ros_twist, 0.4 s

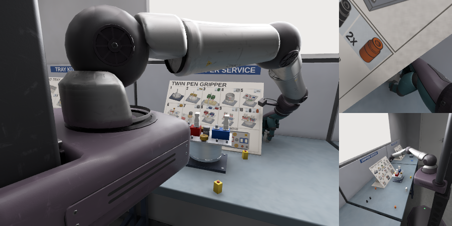R 769 -134 27, 0 0 -100, 80 60 0, 14, tips 15 26 124, 15 67 125, 6 44 74, -10 41 66, -22 39 59. Base. Camera -107 -240 311, 78 58 -23, 60 -80 1

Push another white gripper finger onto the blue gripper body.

twist: {linear: {x: 0.000, y: 0.000, z: -0.002}, angular: {x: 0.00, y: 0.00, z: 0.00}}
gripper: {position: 0.008}
thumb: {thumb_x: 0.000, thumb_y: 0.005, thumb_z: 0.000}
index: {index_x: 0.000, index_y: -0.012, index_z: 0.000}
middle: {middle_x: 0.000, middle_y: 0.000, middle_z: 0.000}
ring: {ring_x: 0.000, ring_y: 0.000, ring_z: 0.000}
little: {little_x: 0.000, little_y: 0.000, little_z: 0.000}
cmd_vel: {linear: {x: 0.000, y: 0.000}, angular: {z: 0.000}}
